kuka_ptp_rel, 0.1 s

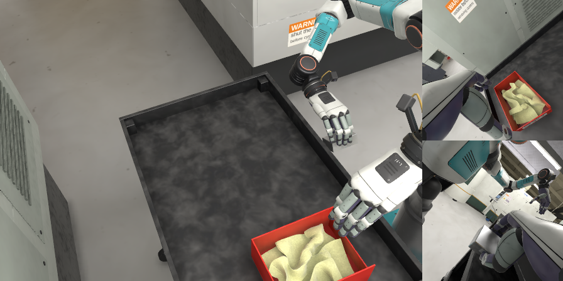R joints -8 77 -8 130 136 -50 -85, 298 -156 843, -1 54 -84, -2 84 54, 44, tips 15 16 122, 21 75 123, 4 75 123, -12 75 119, -28 70 107. L joints 105 51 -67 118 74 -98 63, 511 164 1082, 0 0 -100, -100 0 0, 93, tips 15 10 122, 21 -103 119, 4 -105 123, -13 -106 119, -28 -102 98. Torso joints 304. Camera 853 438 1698, -19 -64 -74, -93 36 -8

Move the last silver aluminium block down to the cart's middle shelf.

R: PTP_REL {A1 -0.57, A2 -1.62, A3 -3.35, A4 0.19, A5 -4.61, A6 4.23, A7 0.76}
R: GRIP(29.5)
L: PTP_REL {A1 0.00, A2 -0.02, A3 -0.01, A4 -0.05, A5 -0.01, A6 0.01, A7 -0.04}
